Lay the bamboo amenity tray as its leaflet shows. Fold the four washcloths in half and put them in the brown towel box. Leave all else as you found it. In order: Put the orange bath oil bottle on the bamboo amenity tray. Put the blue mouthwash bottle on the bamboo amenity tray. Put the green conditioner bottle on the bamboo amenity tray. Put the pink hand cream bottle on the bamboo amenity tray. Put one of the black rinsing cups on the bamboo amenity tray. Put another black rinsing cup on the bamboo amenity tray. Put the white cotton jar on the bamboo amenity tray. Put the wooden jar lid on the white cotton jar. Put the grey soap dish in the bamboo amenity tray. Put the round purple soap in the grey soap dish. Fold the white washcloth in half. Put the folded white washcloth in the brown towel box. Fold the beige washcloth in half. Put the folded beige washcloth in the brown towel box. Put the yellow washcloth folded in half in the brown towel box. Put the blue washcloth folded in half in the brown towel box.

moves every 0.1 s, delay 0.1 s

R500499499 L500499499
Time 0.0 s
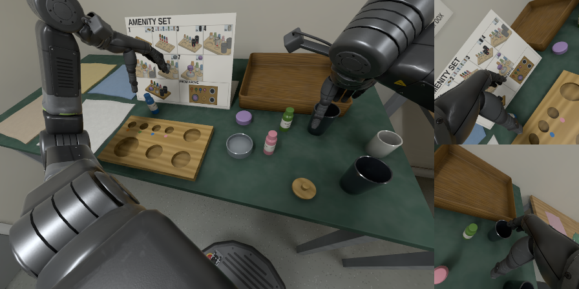C552 R559576328499600498562502578096t515488623i521606624m504606625r487607622l472604602e596546253 L444566366500600498437499422096t515512623i521394624m504394625r487393622l472396602e395576313 E539545

E490500
E466500
L500498498 E433499
E400499
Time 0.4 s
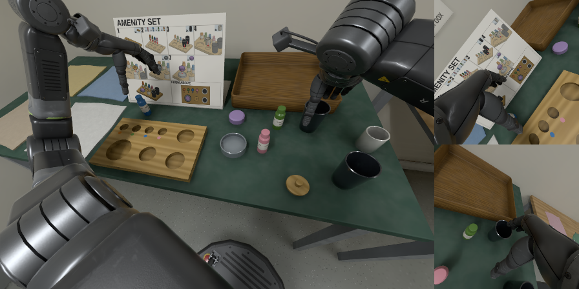C553 R551575332499600498556503583096t515488623i521606624m504606625r487607622l472604602e594546261 L433566362500600498443499418096t515512623i521394624m504394625r487393622l472396602e389576305 E535545

E378499
E371499
E380499
E404499
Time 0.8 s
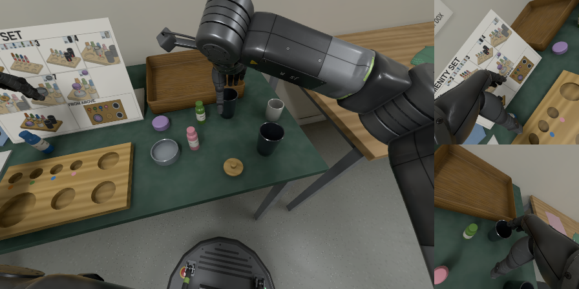C555 R489575343500600497503503600096t515488623i521606624m504606625r487607622l472604602e564545306 L374566305501600498496499400096t515512623i521394624m504394625r487393622l472396602e367576234 E502545

E439499
hold
hold
hold
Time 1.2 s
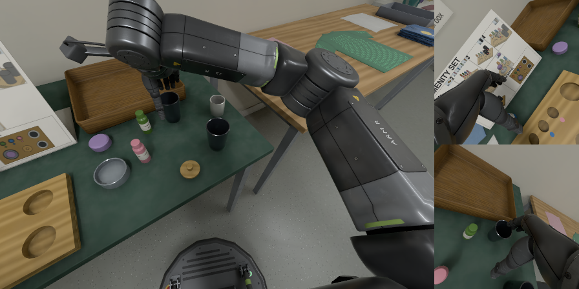C554 R467575339501600498483503599096t515488623i521606624m504606625r487607622l472604602e547545318 L362566278502600499516499401096t515512623i521394624m504394625r487393622l472396602e369576207 E490545

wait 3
E501500
E513499
E536496
E567492
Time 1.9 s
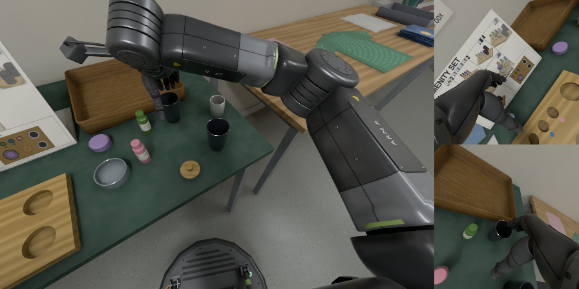C554 R469575339501600498485503599096t515488623i521606624m504606625r487607622l472604602e549545317 L363566281502600499514499401096t515512623i521394624m504394625r487393622l472396602e369576210 E492545

E599488
E625485
E645482
E655481
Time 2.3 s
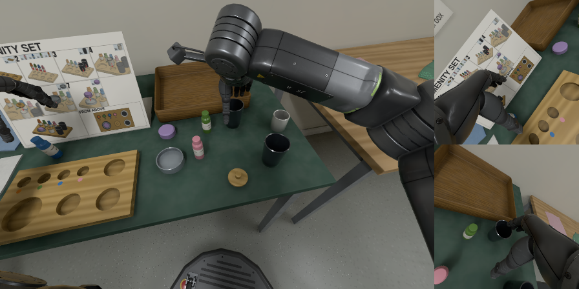C550 R525576340500600497535503594096t515488623i521606624m504606625r487607622l472604602e584547282 L404567341501600498465499406096t515512623i521394624m504394625r487393622l472396602e375577275 E521541

E657481
E647482
E628484
E602487
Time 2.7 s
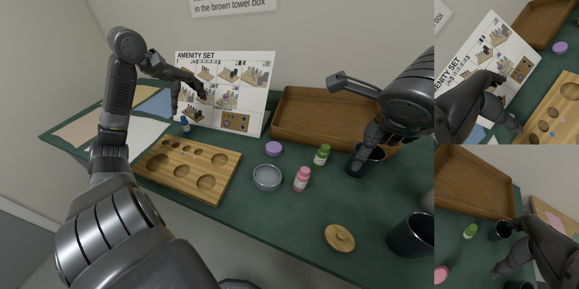C542 R581579308498600498580503559096t515488623i521606624m504606625r487607622l472604602e598549227 L480569375500600498419499441096t515512623i521394624m504394625r487393622l472396602e419580336 E554537

E570491
hold
hold
hold
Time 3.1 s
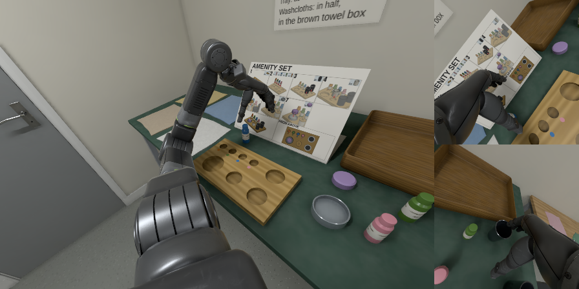C537 R601580280498600499595503532096t515488623i521606624m504606625r487607622l472604602e592551197 L524571374499600498405499468096t515512623i521394624m504394625r487393622l472396602e455581355 E572535

hold
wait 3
E493495
E470475
E438448
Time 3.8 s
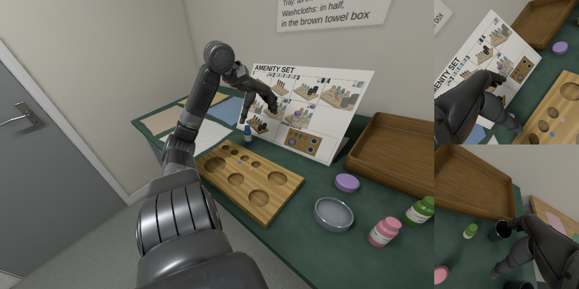C537 R600581280498600499594503533096t515488623i521606624m504606625r487607622l472604602e593551198 L523571374499600498405499468096t515512623i521394624m504394625r487393622l472396602e454581354 E571534

E410424
E397413
E405420
E433444
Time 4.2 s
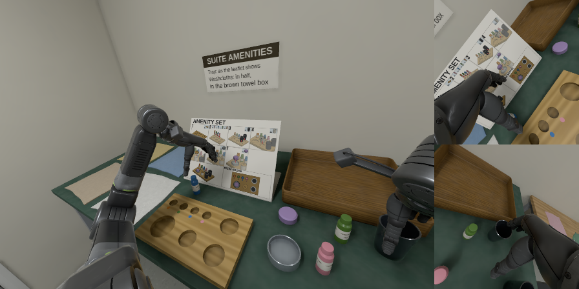C522 R574586311498600498576503565096t515488623i521606624m504606625r487607622l472604602e597556231 L468577371500600498424499436096t515512623i521394624m504394625r487393622l472396602e411587327 E550517

hold
hold
hold
hold
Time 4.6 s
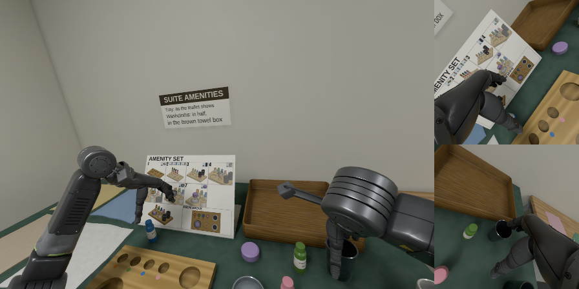C515 R559589323499600498563503577096t515488623i521606624m504606625r487607622l472604602e595559248 L444579363500600498436499423096t515512623i521394624m504394625r487393622l472396602e395589310 E540508

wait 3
R500495498e499493499 L500496498
R500489497e498481496 L500490498e501494500
R500481497501500500500e497469493 L499482497501500500500e502487500
R499476498e495462492 L499476497e501481499
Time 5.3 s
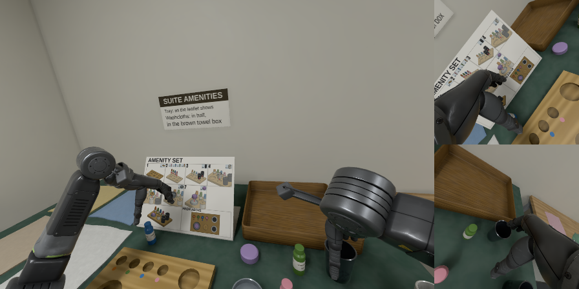C515 R559588323499600498563502577096t515488623i521606624m504606625r487607622l472604602e596555247 L444579363500600498436499423096t515512623i521394624m504394625r487393622l472396602e396589311 E540508

R500471498501500499500e493459492 L500471498e499474499
R500470498e492461493 L500470499e498472499
R500474499500500500500e493466494 L501474499e498475498
R500477499e493470495 L501477499e498478497
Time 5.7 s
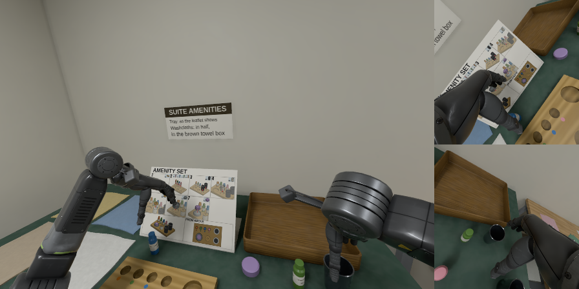C513 R563588328500600499564501577096t515488623i521606624m504606625r487607622l472604602e597550249 L449579368500600499436499423096t515512623i521394624m504394625r487393622l472396602e400588316 E540508

R501478499e494472495 L501478499e499478497
R501477499e494471495 L500475499e499476497
R501477499e494471496 L501476499e499477497
R500476499e493470496 L501476499e499476497
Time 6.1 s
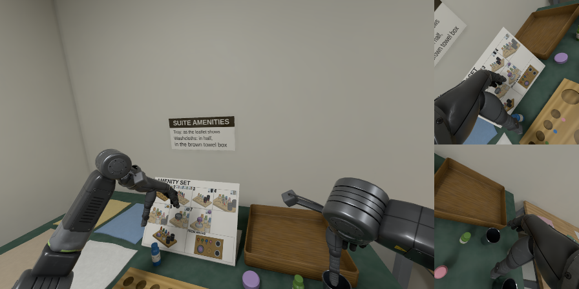C511 R567589332499600498564502577096t515488623i521606624m504606625r487607622l472604602e599550250 L452580372500600499436499423096t515512623i521394624m504394625r487393622l472396602e403590319 E540508

R500476499e494470497 L501476499e499476498
R501477499e494472497 L501476499e499477498
R501479499e495473497 L501477499e499478498
R501480499e495473498 L501478499e500479498
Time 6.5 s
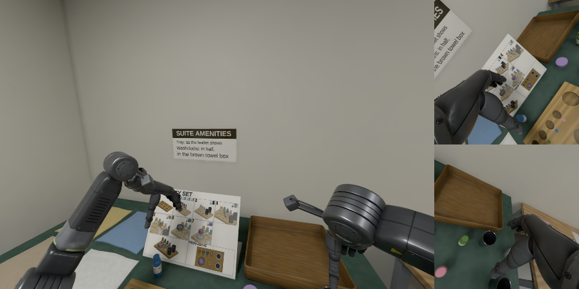C510 R570590336499600498564502577096t515488623i521606624m504606625r487607622l472604602e600549252 L456581376500600499436499423096t515512623i521394624m504394625r487393622l472396602e406591322 E540508

R501483499500500501500e495474498 L501482499e502483498
R501489499e496481499 L501489499e503490499
Re497491500 Le502497499
hold
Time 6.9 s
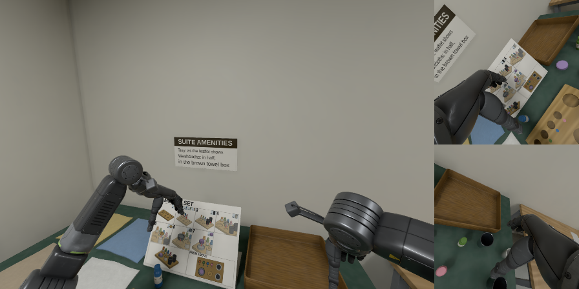C509 R572594338498600498564502577096t515488623i521606624m504606625r487607622l472604602e601548253 L458584379500600499436499423096t515512623i521394624m504394625r487393622l472396602e408593324 E540508

L500498499500500500500
hold
hold
hold
R500499498
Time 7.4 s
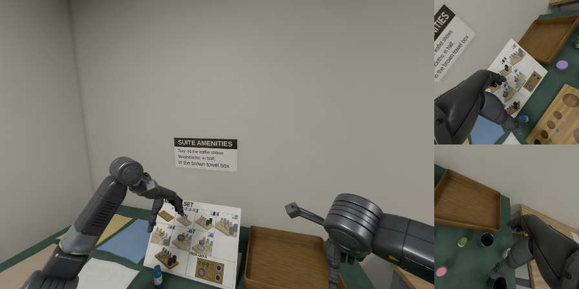C509 R572594338498600498564502577096t515488623i521606624m504606625r487607622l472604602e601548253 L458584379500600498436499424096t515512623i521394624m504394625r487393622l472396602e408593324 E540508

R498501498500501503500
R494503498500501507500
R490505497501502512500
R485507496501503517500e506507496
R481508495501505522500e507510496
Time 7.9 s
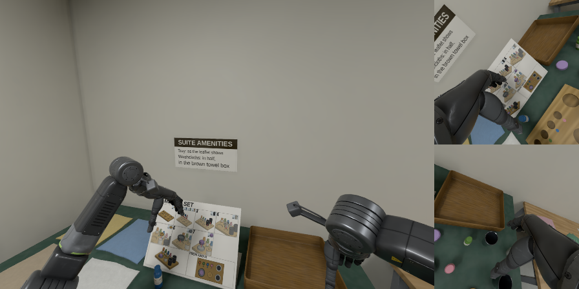C509 R568596338487599499565510576096t515488623i521606624m504606625r487607622l472604602e602551252 L458584379500600498436499424096t515512623i521394624m504394625r487393622l472396602e408593324 E540508

R477507494501506526500e510514493
R474504493501508531500e511518494
R472501492500510536500e513521490
R472495492498512540500e513523489
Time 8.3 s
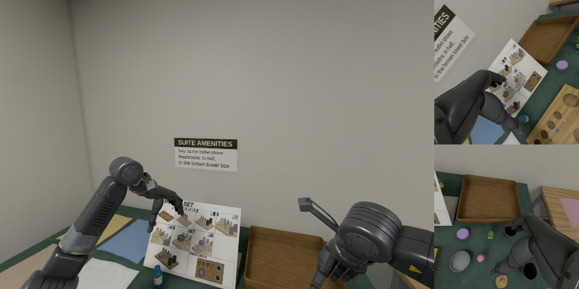C509 R559598336456590502564530571096t515488623i521606624m504606625r487607622l472604602e606555250 L458584379500600498436499424096t515512623i521394624m504394625r487393622l472396602e408593324 E540508

R473488491497514544500e513526488
R475480491495517548500e515529483
R482472492493519552500e515530481
R491465492490520554500e514531479
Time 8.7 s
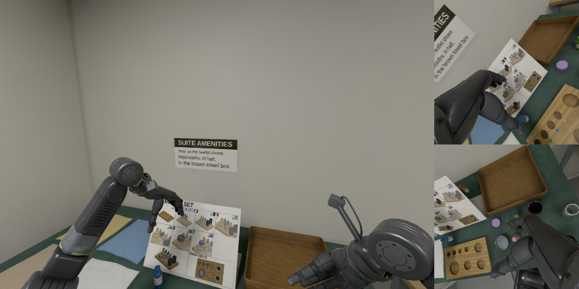C509 R545592334414550513547567557096t515488623i521606624m504606625r487607622l472604602e612566244 L458585379500600498436499424096t515512623i521394624m504394625r487393622l472396602e408593324 E540508

R502459493487521557500e513533476
R515455493484521560500e512534473
R529455494481521562500e511534469
R544457493479521565500e509534467
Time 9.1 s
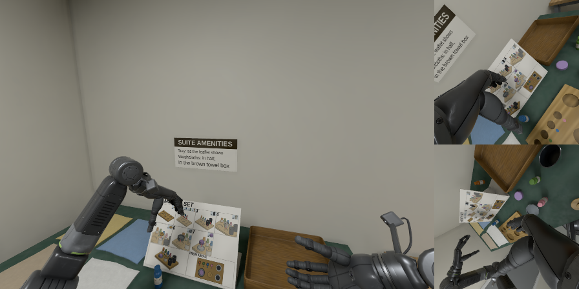C509 R544573333409482538496593536096t515488623i521606624m504606625r487607622l472604602e617578235 L458584379500600498436499424096t515512623i521394624m504394625r487393622l472396602e408593324 E540508

R557463492477519566500e508532463
R570471490476517568500
R579481487475515569500
R583493483476514569500
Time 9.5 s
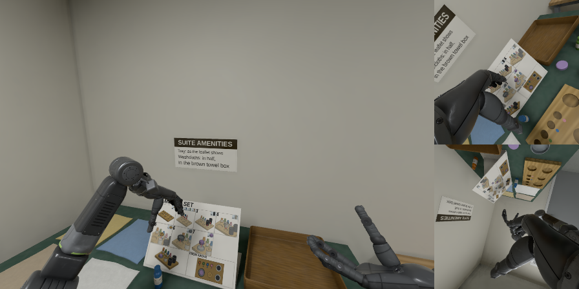C509 R574555332475438575419556519096t515488623i521606624m504606625r487607622l472604602e621593216 L458584379500600498436499424096t515512623i521394624m504394625r487393622l472396602e408593324 E540508

R585504479476512570500
R583515474478510571500
R578525470480509570500
R570534466481508569500
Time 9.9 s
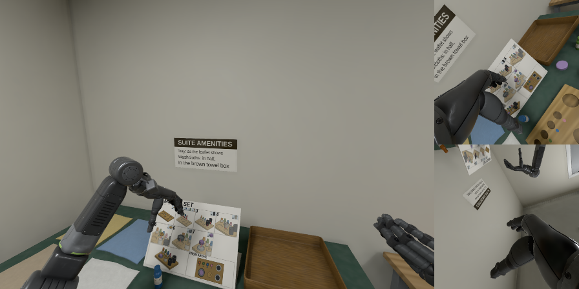C509 R606558326531468590405482526096t515488623i521606624m504606625r487607622l472604602e621600202 L457584379500600498436499424096t515512623i521394624m504394625r487393622l472396602e408593324 E540508

R560539463483508567500
R549542460484508566500
R539543459486508564500
R529543458487509562500e492498460
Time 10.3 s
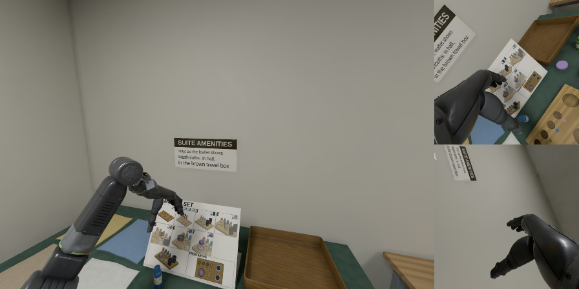C509 R632577312542530586459422547096t515488623i521606624m504606625r487607622l472604602e619602184 L457584379500600498436499424096t515512623i521394624m504394625r487393622l472396602e408593324 E540508

R525538456489510555500e490497462
R523528454491510547500e490494462
R520519454493510540500e490490464
R514514458494509535500e491488468
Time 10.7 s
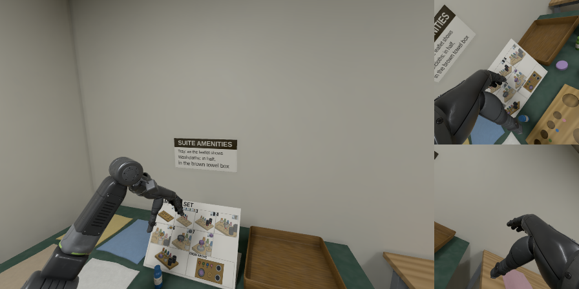C509 R641595293513565575530426560096t515488623i521606624m504606625r487607622l472604602e615601168 L457584379500600498436499424096t515512623i521394624m504394625r487393622l472396602e408593325 E540508

R508510463495508532500e492485472
R503507468495507530500e494483475
R499503472495506527500e495483479
R496501476495505524500e496483483
